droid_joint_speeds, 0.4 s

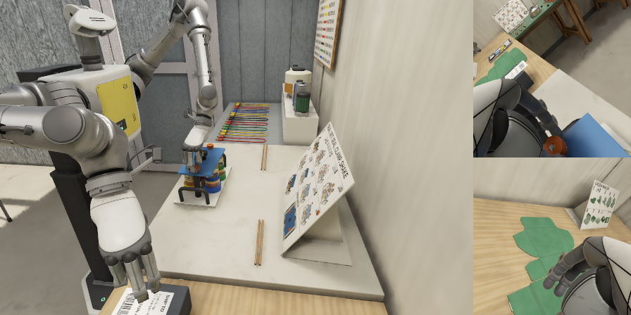R joints 116 112 -121 106 -112 69 -105, 485 -602 219, 0 0 -100, 57 -82 0, 40, tips 14 23 134, 26 79 135, 7 78 135, -11 44 71. L joints 134 19 -129 109 -130 -18 -117, 414 -97 139, 1 -1 -100, 19 98 -1, 19, tips 16 -33 134, 24 -68 135, 4 -68 135, -11 -46 60. Torso joints 703. Base. Camera 686 -865 583, -13 88 -46, 99 14 -2

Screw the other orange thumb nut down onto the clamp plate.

[0.00, 0.01, 0.00, 0.01, 0.00, 0.01, 0.00, 0.61, 0.000, 0.000, 0.000, 0.000, 0.000, 0.000, 0.000, 0.000, 0.000, 0.000, 0.000, 0.000, 0.02, -0.01, -0.01, 0.00, -0.05, -0.03, -0.01, 0.96, -0.003, 0.001, 0.000, 0.000, 0.000, 0.000, 0.002, -0.002, 0.004, 0.000, 0.000, 0.000, 0.000, 0.000, 0.000, 0.000]
